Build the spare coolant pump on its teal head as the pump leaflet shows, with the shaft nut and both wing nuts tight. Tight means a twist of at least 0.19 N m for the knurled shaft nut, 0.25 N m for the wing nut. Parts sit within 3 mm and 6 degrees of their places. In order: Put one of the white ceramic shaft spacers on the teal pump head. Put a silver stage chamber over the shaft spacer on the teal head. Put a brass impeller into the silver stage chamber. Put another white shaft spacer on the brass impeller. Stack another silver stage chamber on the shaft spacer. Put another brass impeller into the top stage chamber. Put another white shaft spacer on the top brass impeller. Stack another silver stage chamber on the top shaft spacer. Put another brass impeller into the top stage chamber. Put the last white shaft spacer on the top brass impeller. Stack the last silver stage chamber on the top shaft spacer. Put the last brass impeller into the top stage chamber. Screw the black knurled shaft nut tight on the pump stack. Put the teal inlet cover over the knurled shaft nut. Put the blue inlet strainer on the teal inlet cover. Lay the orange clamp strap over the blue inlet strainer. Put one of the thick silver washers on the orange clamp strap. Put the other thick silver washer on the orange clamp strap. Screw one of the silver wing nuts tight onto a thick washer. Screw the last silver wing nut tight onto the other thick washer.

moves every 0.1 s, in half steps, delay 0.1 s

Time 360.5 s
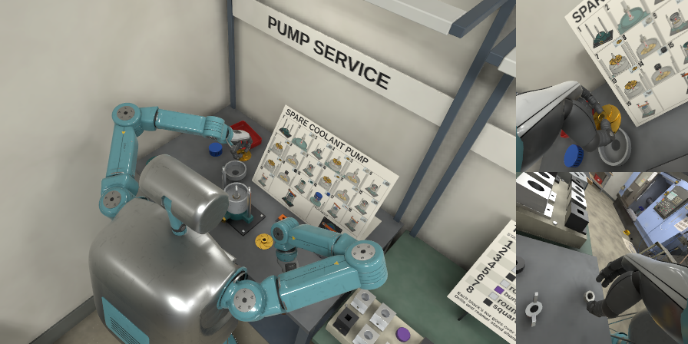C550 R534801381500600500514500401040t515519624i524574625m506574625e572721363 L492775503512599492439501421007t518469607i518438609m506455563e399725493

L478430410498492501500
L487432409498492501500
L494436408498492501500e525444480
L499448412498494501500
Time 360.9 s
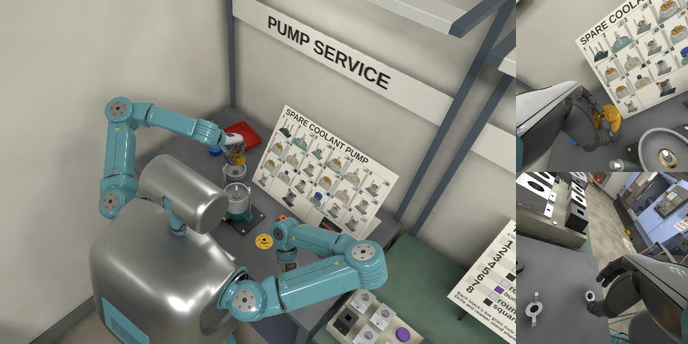C550 R534801381500600500514500401040t515519624i524574625m506574625e572721363 L488761484512599493444501417007t518469607i518438609m506455563e397716491

L503464419498494501500
L502492432498494501500
L502518445
L501546459500496500500
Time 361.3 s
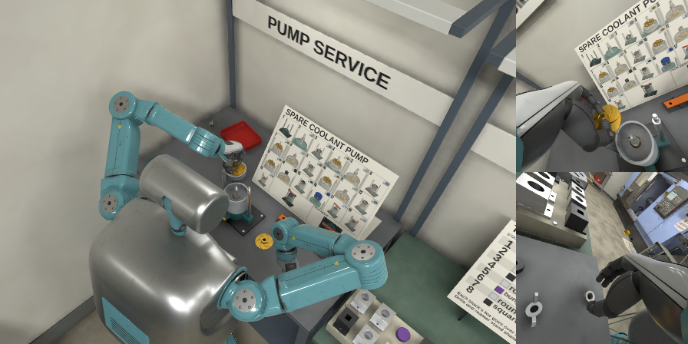C550 R534801381500600500514500401040t515519624i524574625m506574625e572721363 L488756468512599493448500414007t518469607i518438609m506455563e404707487

L500562474500494500500
L500558487498496501500e524512504
L501542494
L499522498
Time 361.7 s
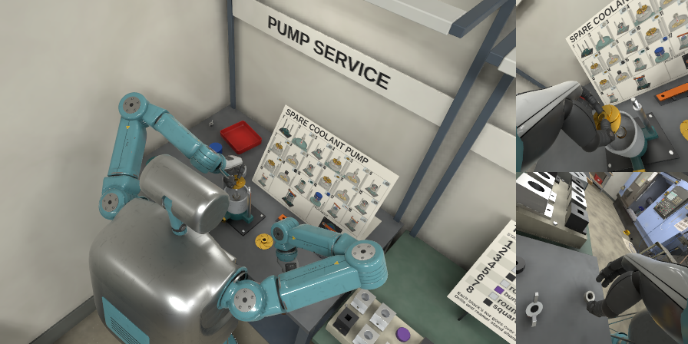C550 R534801381500600500514500401040t515519624i524574625m506574625e572721363 L488767463512599493451500413007t518469607i518438609m506455563e410709487

hold
L500500500
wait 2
R500512503t500505500i500495500m500495500 L500502500502500499500t499494497
R498522504 L500504500503500495500t499495497i502509495
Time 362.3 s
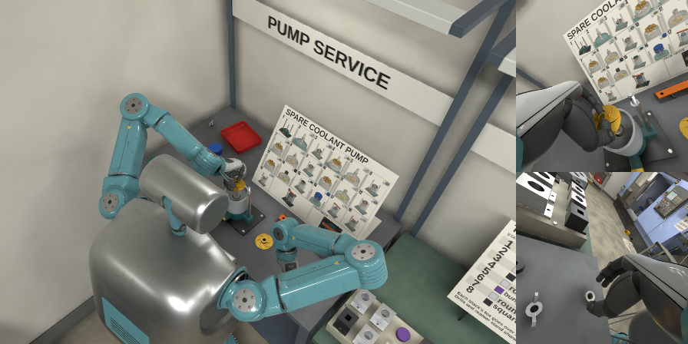C550 R534801381500600500514500401040t515519624i524574625m506574625e572721363 L488769463512599493450500413007t518469607i518438609m506455563e411710488

R498530504i500495500m500495500 L501512502
R498530501t500504500i500495500m500495500e505526509 L501516502t498496497
R500518500i500495500m500495500e504524502 L500520500502500499500t498496498i501508496
Rt500504500i500495500m500495500 L499522498
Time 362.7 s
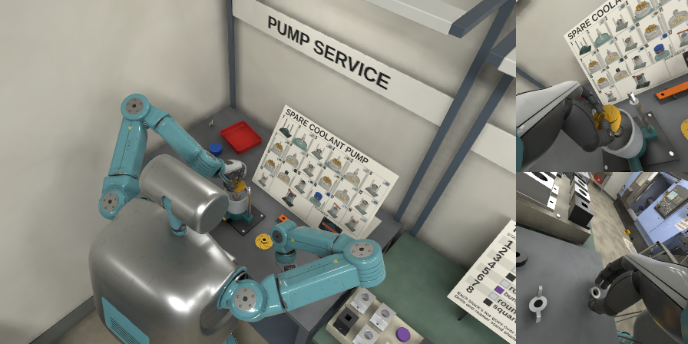C550 R533807382500600500514500401029t515524624i524568626m506568625e572725366 L488771463514599494451502413008t518469607i518438609m506455563e411711488

R500502500t500504500i500494500m500495500 L499522498
Rt500504500i500494500m500495500 L500524500
Rt500504500i500494500m500495500 L501528502i502508495
Rt500504500i500494500m501495500 L500530500
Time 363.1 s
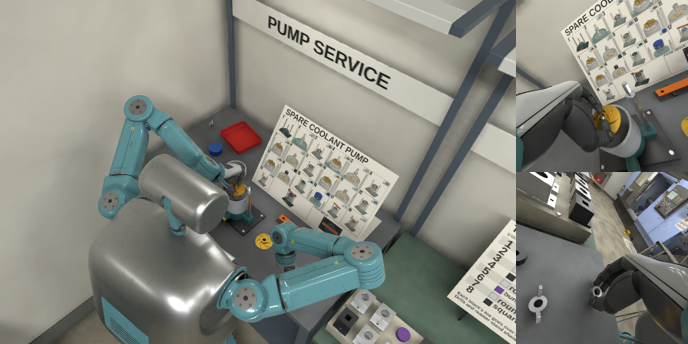C550 R533807381500600500514500401018t515529624i524562626m506561626e573727365 L488776463515599495451503413008t517469607i518438609m506455563e413714489

Rt500501499i500498499m500499499 L500526500
Rt500505498i499497498m500498498 L500518500
Rt501510497i499496498m500496498 L500510500
Rt501511497i499495498
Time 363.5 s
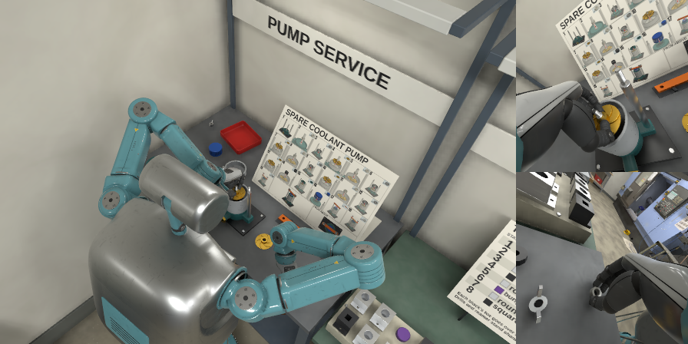C550 R533807381500600500514500401016t515529624i524560625m506560625e572727365 L488781463515599495450503413007t517469607i518438609m506455563e414717490

hold
Rm499495498
hold
Lt500498499i501504498
L500500500500498500500t501500500i500501500
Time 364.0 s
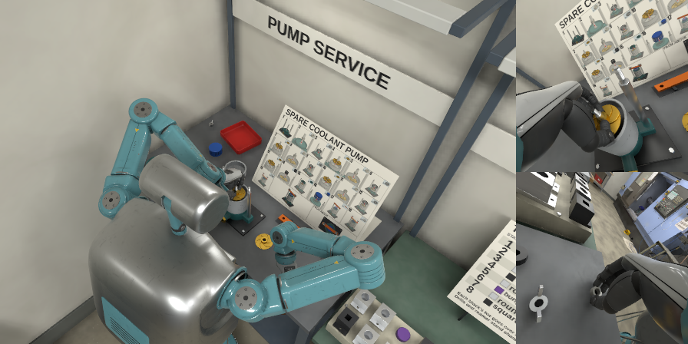C550 R533807382500600500514500401014t515531624i524559625m506559625e572727365 L488782463515599495450503413007t517469607i518438609m506455563e414717490

Lt500501500i500499500
Lt500502500i500498500
L500492500500502500500t499503499i500498499
L500480500t499506501i499494499m500501503
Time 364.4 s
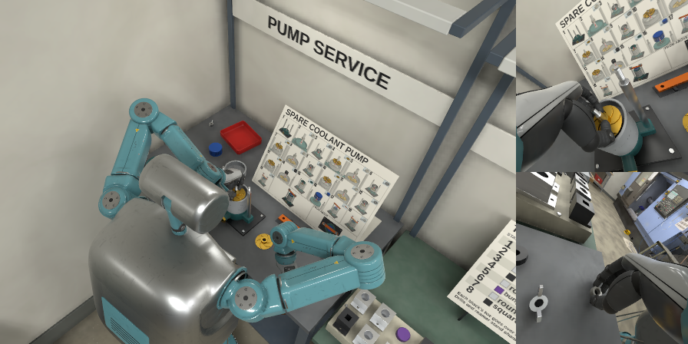C550 R533807382500600500514500401014t515531624i524559625m506558625e572727365 L488782463515599495451503413009t517471607i518437609m506455563e415717490

L500460500t499505500i498493499m500500506e487470490
L500436500t500503500i499495500m500500506
L498424504m500500506
L493428511500502503500m500501505
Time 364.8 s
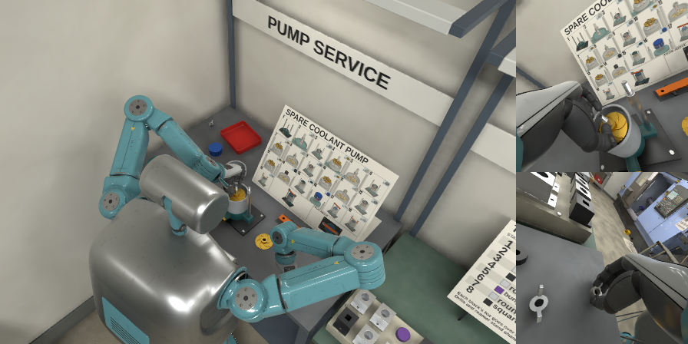C550 R533807382500600500514500401014t515531624i524559625m506558625e573727365 L488774463515599495451503413018t517476607i517430608m506456568e412712489

L485440522501502504500
L476450534502502506500m500500502
L466462547502502506500
L456474560502502506500
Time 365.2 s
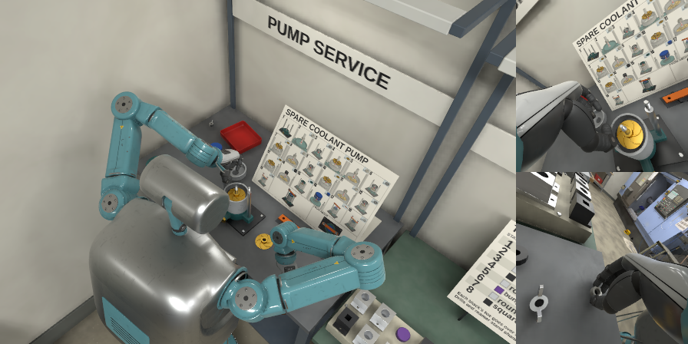C550 R533807382500600500514500401013t515531624i524559625m506558625e573727365 L485760467513599495449502414018t517476607i517430608m506457573e404708487

L449488571502502506500e420522502
L444500577502504506500e416528497
L441508580502504506500
L439514584503504508500
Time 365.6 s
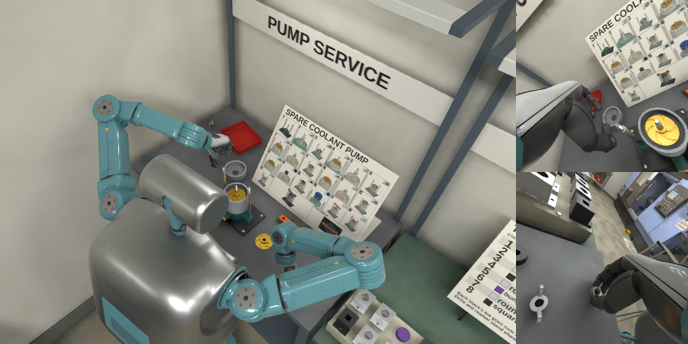C550 R533807382500600500514500401013t515531624i524559625m506558625e573727365 L474757482508600496447501415018t517476607i517430608m506456574e388712487

L439518584503502508500
L440522583503502508500
L444526577503504508500
L449530571505504506500
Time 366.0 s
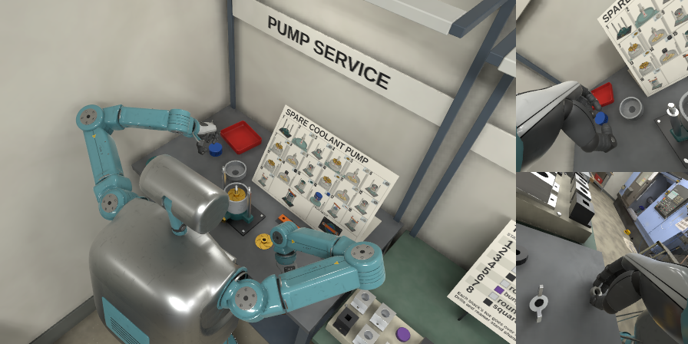C550 R533807382500600500514500401013t515531624i524559625m506558625e573727365 L461760499503600498445500416018t517476607i517430608m506456574e373722486

L459530555504502505500
L473526534
L488518517e491504495
L497510505
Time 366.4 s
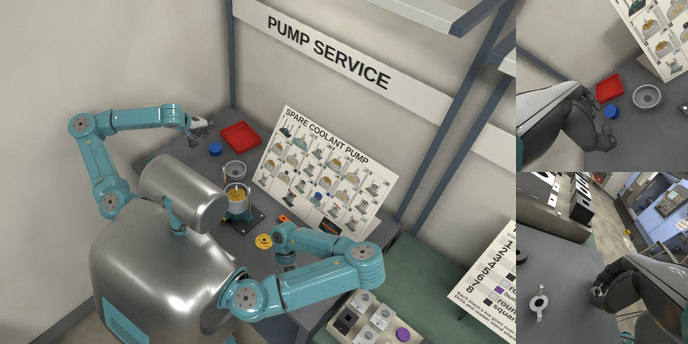C550 R533807382500600500514500401013t515531624i524559625m506558625e573727365 L452766511500600500444500417018t517476607i517430608m506456574e366728484

hold
hold
hold
L500500500500508500500
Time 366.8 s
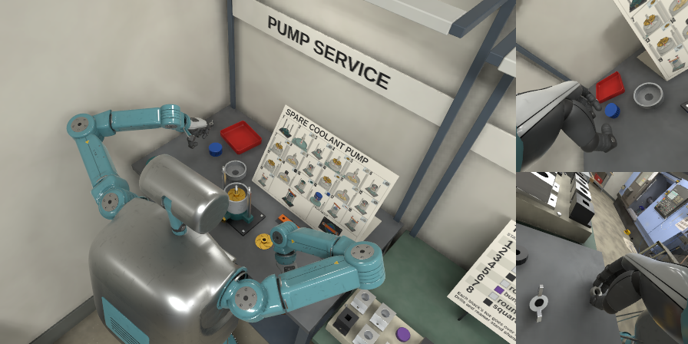C550 R533807382500600500514500401013t515531624i524559625m506558625e573727365 L452768512500600500444500417018t517476607i517430608m506456574e365728483

L500500500500516500500
L500500500500520500500
L500500500500520500500
L500500500500518500500
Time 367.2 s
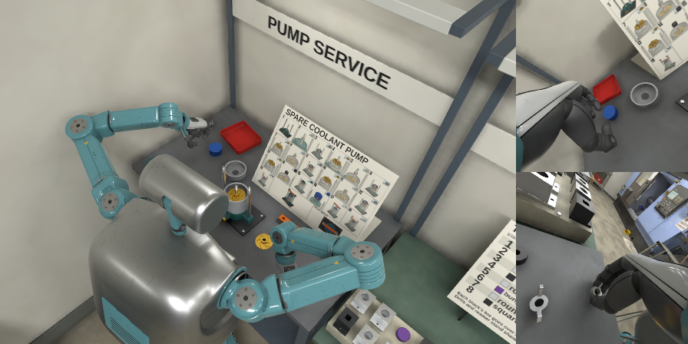C550 R533807382500600500514500401013t515531624i524559625m506558625e573727365 L452768512500600500435500424018t517476607i517430608m506456574e364729483

L500500500500518500500
L500500500500520500500
L500500500500520500500
L500498500499520498500
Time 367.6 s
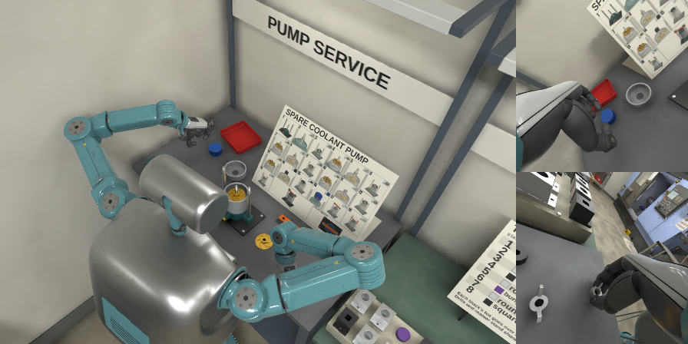C550 R533807382500600500514500401013t515531624i524559625m506558625e573727365 L452768512500600500425500434018t517476607i517430608m506456574e363730482

L500500500500520500500
L500500500500518500500
L500500500500518500500
L500500500500520500500
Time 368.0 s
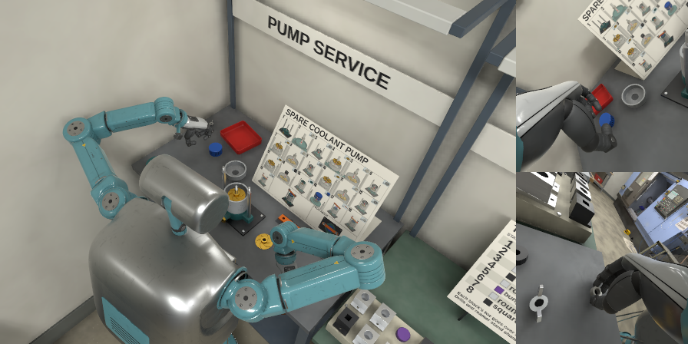C550 R533807382500600500514500401013t515531624i524559625m506558625e573727365 L452768512500600500416500445018t517476607i517430608m506456574e362731482

L500500500500518500500
L501500502500510500500
hold
hold
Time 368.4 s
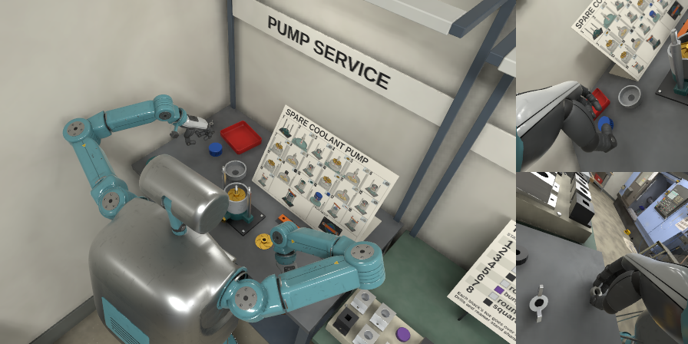C550 R533807382500600500514500401013t515531624i524559625m506558625e573727365 L452768512500600500411500454018t517476607i517430608m506456574e362732482

hold
R500498500
R500492500
R500482500
R498470501
R494454512499492498500
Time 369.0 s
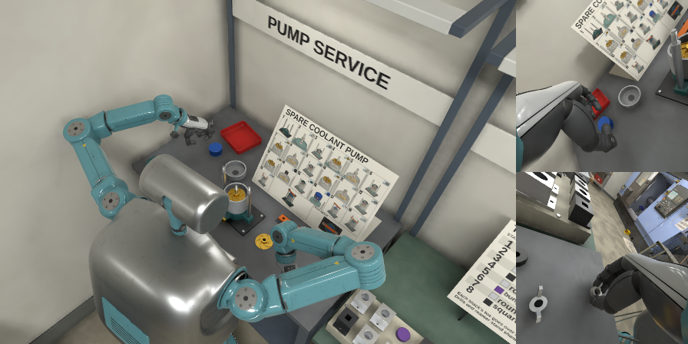C550 R533806382500600500514500401013t515531624i524559625m506558625e573726365 L452768512500600500411500454018t517476607i517430608m506456574e362732482

R487444526499482498500
R477438541500472500500
R470436552500466500500e465450556
R466438560500464500500e457450562
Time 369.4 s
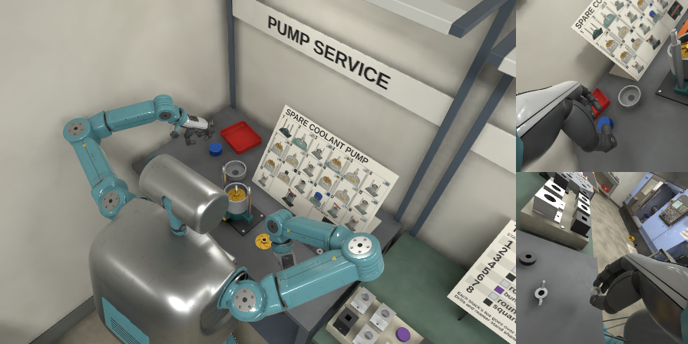C550 R531794387500600500525500403013t515531624i524559625m506558625e569719369 L452768512500600500411500454018t517476607i517430608m506456574e362732482

R463442562500462500500
R462446565500462500500
R462448565500462500500e442446549
R462448568498462501500e430432540
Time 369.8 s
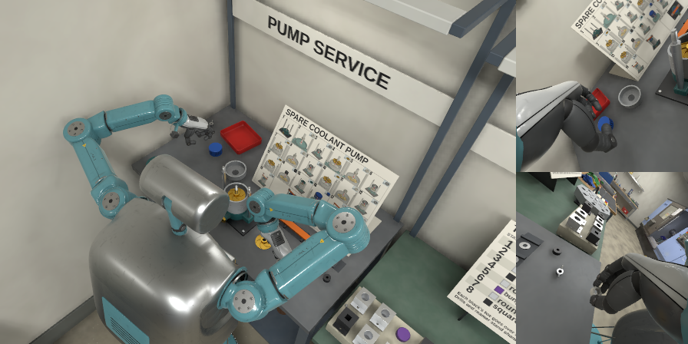C550 R523782400501600500551500414013t515531624i524559625m506558625e560710382 L452768512500600500411500454018t517476607i517430608m506456574e362732482

R462448568500462500500e426436533
R460452569501462502500e426442525
R460452569501462502500e433458525
R460452569500462500500e444476526
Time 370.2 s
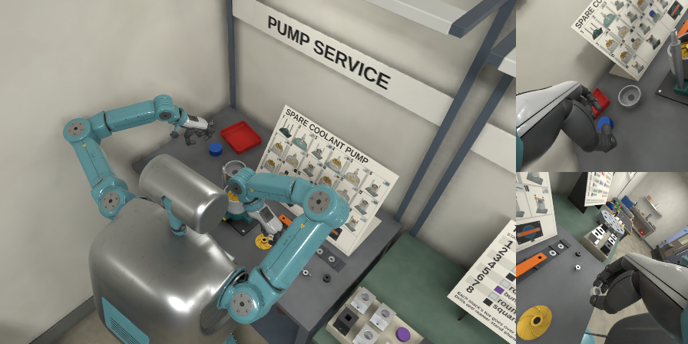C550 R515771414500600499573499431013t515531624i524559625m506558625e544697389 L452768512500600500411500454018t517476607i517430608m506456574e362732482

R460454569502462499500
R460456572503462500500e446484522 L500500500
R459458571501462502500e441478516
R457460572500462500500e453498527
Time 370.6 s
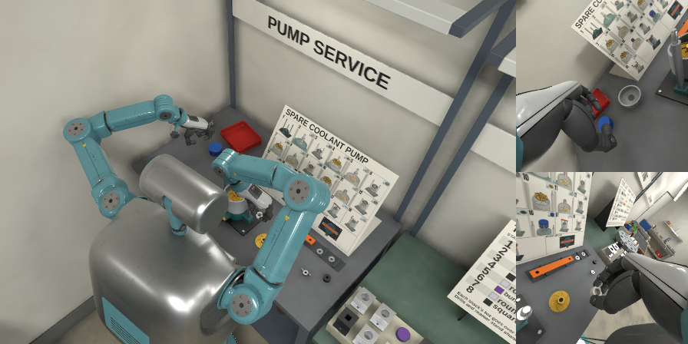C550 R507761429500600500589500454013t515531624i524559625m506558625e533692395 L452768512500600500411500454018t517476607i517430608m506456574e362732482

R458466573502462499500e471526541
R460474575501464502500e472532542
R460480572501466502500
R461490567503468500500
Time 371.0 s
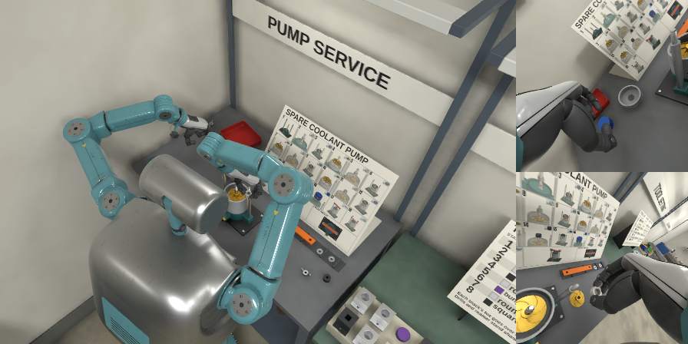C550 R498753445500600499598500480013t515531624i524559625m506558625e524695402 L452768512500600500411500454018t517476607i517430608m506456574e362732482

R466504560503470500500t502509498i498495499
R472520552503474500500
R476532544502476499500
R484546531500476500500
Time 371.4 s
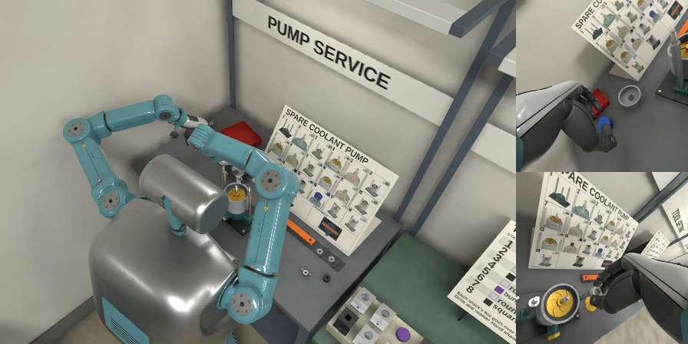C550 R490754458500600500600500501014t516531624i524560626m506558625e516699408 L452768512500600500411500454018t517476607i517430608m506456574e362732482

R490552520501476502500e511530517
R496548511501484502500e515536519
R497536505e511530514
R498520501
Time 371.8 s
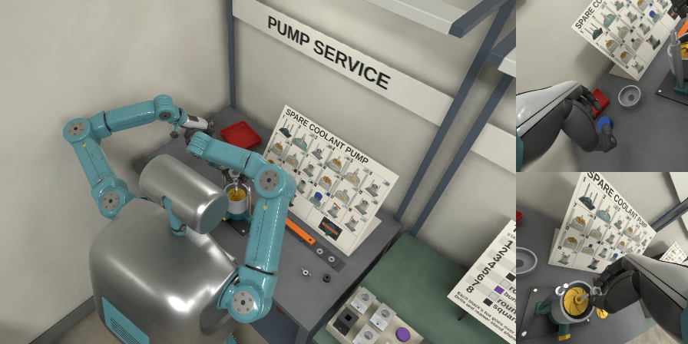C550 R488763463500600499599500517014t516531624i523560626m506558625e517705412 L452768512500600500411500454018t517476607i517430608m506456574e362732482

R500508500
hold
hold
R500500500500498500500
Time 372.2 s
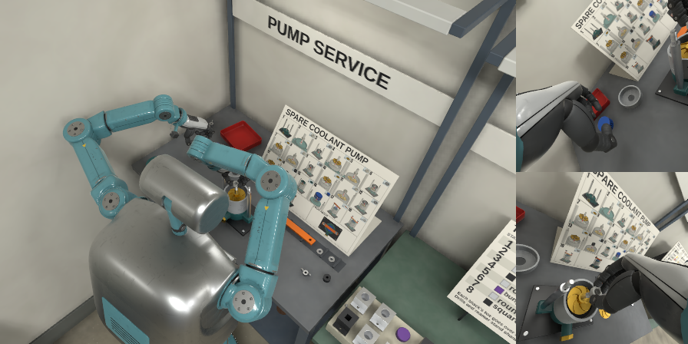C550 R488766463500600500599500517014t516531624i523560626m506558625e517707413 L452768512500600500411500454018t517476607i517430608m506456574e362732482

hold
hold
R501502502503500498500
R501508502505500496500t500509498i499494498
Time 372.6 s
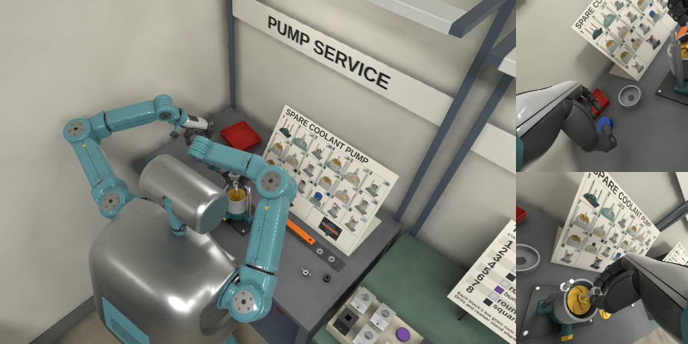C550 R488766463500600500598500518014t516531624i523560626m506558625e518707413 L452768512500600500411500454018t517476607i517430608m506456574e362732482

R501516502
R500522500e508518507
R500526500e510530513
R500526500e509528511
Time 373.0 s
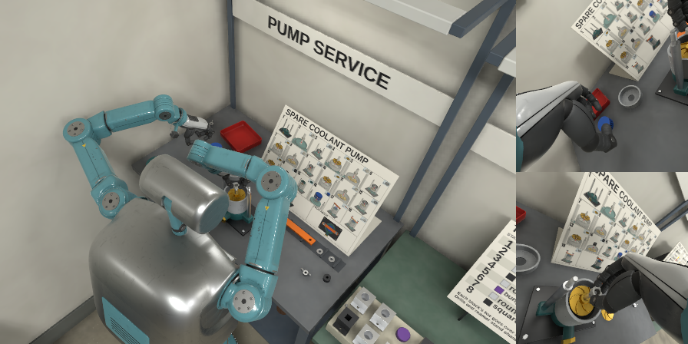C550 R488770463502600502598498518014t515531624i524560625m506558625e518709413 L452768512500600500411500454018t517476607i517430608m506456574e362732482

R500528500
R500530500
R500526500
R500520500e503520508
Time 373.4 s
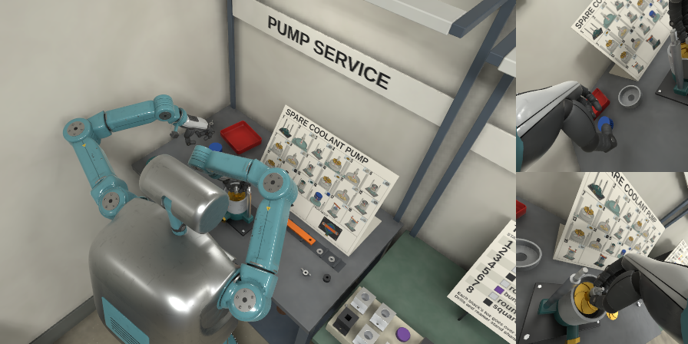C550 R488776463502600502598498518014t515531624i524560625m506558625e519714415 L452768512500600500411500454018t517476607i517430608m506456574e362732482

R500512500e507518505
hold
hold
hold
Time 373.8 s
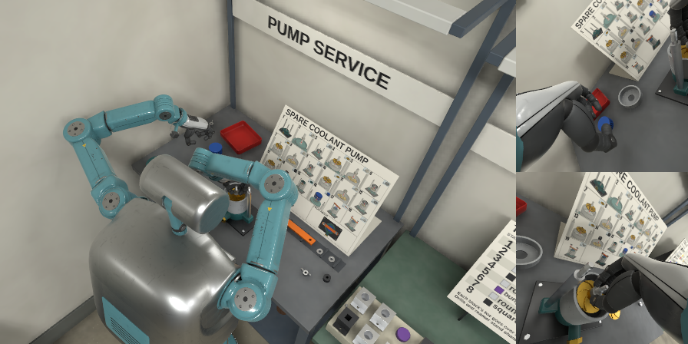C550 R488778463502600502598498518014t515531624i524560625m506558625e520716416 L452768512500600500411500454018t517476607i517430608m506456574e362732482

R500500500502502499500t500505499i500497499m500498499
Rt499500500i500499500m500499500
Rt500499500i500501500m500501500
R500498500t500499500i500502500m500502500
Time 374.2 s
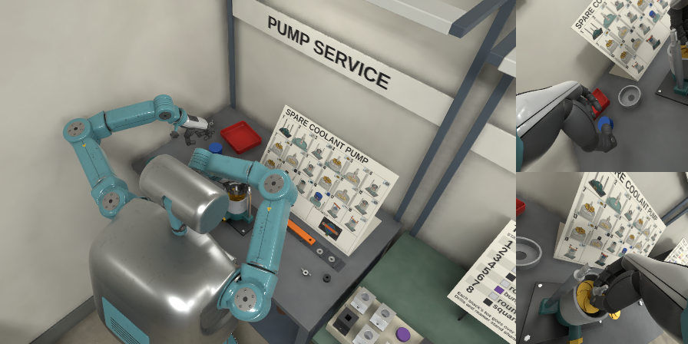C550 R488778463502600503598497517015t515529624i524560626m506559625e519716416 L452768512500600500411500454018t517476607i517430608m506456574e362732482

R500490500t501498500i500503500m500503500
R500476500t500497500i500503500m500503500
R500456500t500494500i500508500m500509500
R500438500t500496500
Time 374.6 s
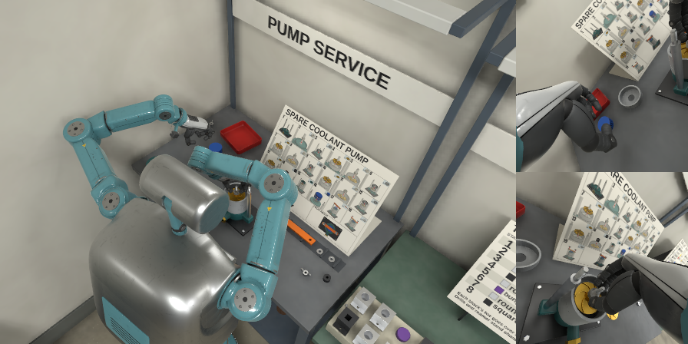C550 R488774463502600502598497517022t515527624i524564626m506562625e519715416 L452768512500600500411500454018t517476607i517430608m506456574e362732482

R500422500t500498500
R500414500m501502500e487444474
R500418500e483442472
R500428500e483452475
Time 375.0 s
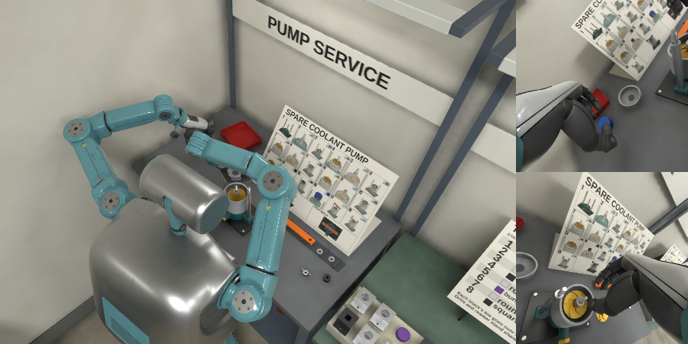C550 R488758463502600503598497517031t515523624i524570626m506570625e518707412 L452768512500600500411500454018t517476607i517430608m506456574e362732482

R500448500e487464480
R500468500e489474483
R500486500e495488491
R500496500e499496496
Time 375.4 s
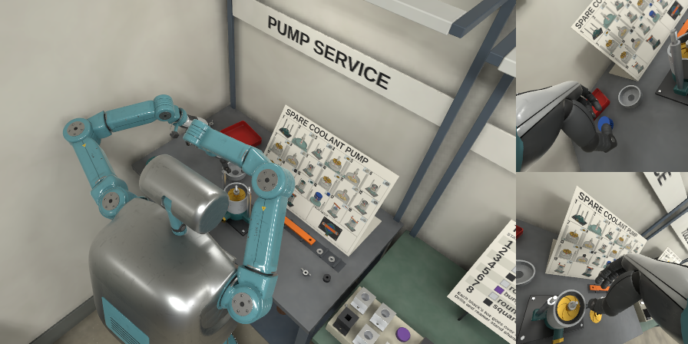C550 R488748463502600503598497517031t515523624i524570626m507570625e515698408 L452768512500600500411500454018t517476607i517430608m506456574e362732482

hold
hold
hold
L508504491
